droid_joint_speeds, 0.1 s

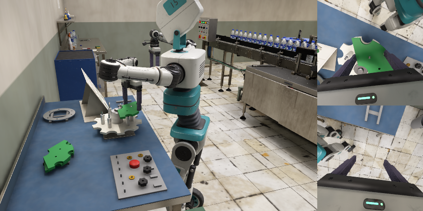R joints 118 78 -94 114 -75 109 -3, 360 -380 259, 0 0 -100, 66 -76 0, 108. L joints 107 48 -99 136 101 -85 -27, 301 161 157, 0 0 -100, -91 41 0, 107. Torso joints 404. Base. Camera -283 1383 699, 30 -88 -37, -94 -33 1

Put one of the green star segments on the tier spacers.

[0.00, 0.00, 0.00, 0.00, 0.00, 0.00, 0.00, 0.16, -0.10, -0.01, -0.08, 0.00, -0.16, 0.06, 0.01, 0.24, 0.000, 0.000, 0.000, 0.00]
